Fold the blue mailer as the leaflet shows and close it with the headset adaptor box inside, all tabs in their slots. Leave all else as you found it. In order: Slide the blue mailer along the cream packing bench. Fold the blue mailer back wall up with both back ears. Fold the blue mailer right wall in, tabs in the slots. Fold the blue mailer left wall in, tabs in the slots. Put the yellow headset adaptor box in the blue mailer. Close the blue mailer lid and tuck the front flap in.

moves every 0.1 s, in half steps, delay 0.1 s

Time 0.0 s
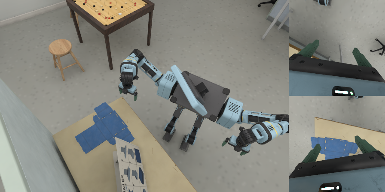C556 R488796443500600500588500452110e500768515 L659805351500600500587500452110e730763379

hold
L496498498498504504500
L490494495495508508500
L483488492491514513500
L476484489488520515500
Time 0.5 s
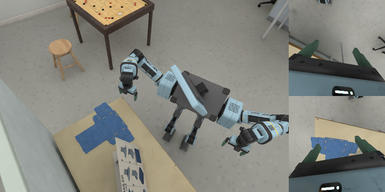C556 R488796443500600500588500452110e500768515 L657804351496600498585502448110e730763379

L474482488487522517500
L474482488487522517500
L475482487487522517500
L474480488486522519500
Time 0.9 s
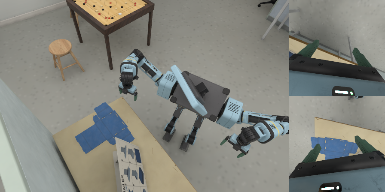C556 R488796443500600500588500452110e500768515 L652800348483598490575507434110e731766378

L474482488487522520500
L474482488488522519500
L474482488487522517500
L472480489486522519500
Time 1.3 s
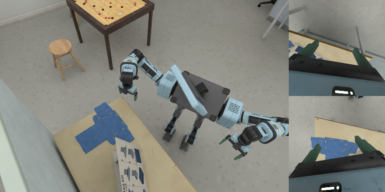C556 R488796443500600500588500452110e500768515 L646796345467593485562509422110e733769377

L472482489486522519500
L474482488487522520500
L475482487488522519500
L476480489487522517500
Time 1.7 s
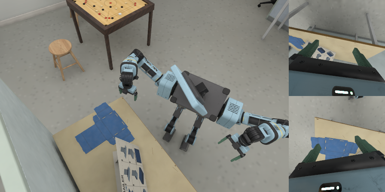C556 R488796444500600500588500452110e500768515 L640792343452586483547509412110e734773375

L479482492489518516500
L482486495491514513500e499522484
L482488495492514510500e494534468
L484490494492512510500e490544459
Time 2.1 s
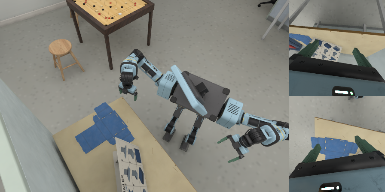C556 R488796444500600500588500452110e500768515 L636789341441579483534506406110e735777373

L487490494494510509500e490544461
L489492498495508508500e489540467
L492492498497508507500e488538470
L492492498497508507500e485536469
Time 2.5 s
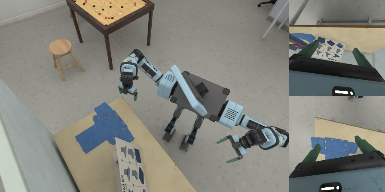C556 R488796443500600500588500452110e500768515 L633787341435575485527503404110e733786365

L492492498494508506500e482536469
L491492496494508506500e481538470
L489492498494508506500e474538467
L489492498495508508500e469546463
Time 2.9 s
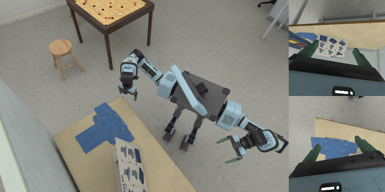C556 R488796444500600500588500452110e500768515 L631785340431571486521501402110e729793358

L492494495497506507500e472542468
L498498497
hold
hold
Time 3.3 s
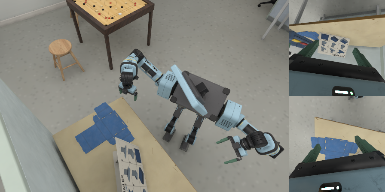C556 R488796443500600500588500452110e500768515 L630784339428569487518500402110e724801352

hold
hold
B500498500
B499496500
B498493500
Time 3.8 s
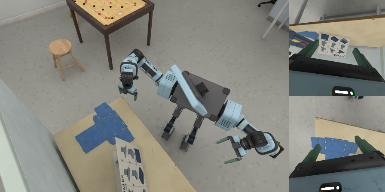C556 R488796444500600500588500452110e500768515 L630784339428569487518500402110e724801353

B498490500
B498488500
B497486500
B496484500
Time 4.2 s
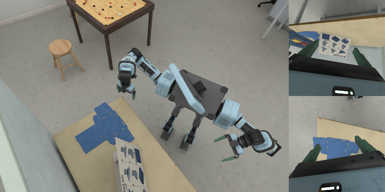C556 R484796447500600500588500452110e497768517 L626784343428569487518500402110e721801355

B496481500
B495479500
B495476500
B494474500
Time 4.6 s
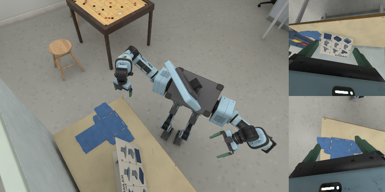C556 R478796452500600500588500452110e491768523 L620784348428569487518500402110e715801361

B494473500
B494471500
B494469500
B493468501
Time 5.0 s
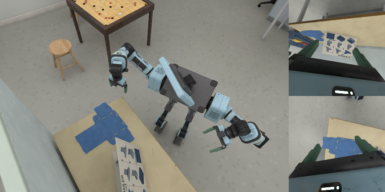C556 R469795461500600500588500452110e482768531 L611784356428568487518500402110e706801368

B492466501
B492465500
B492464500
B492463500
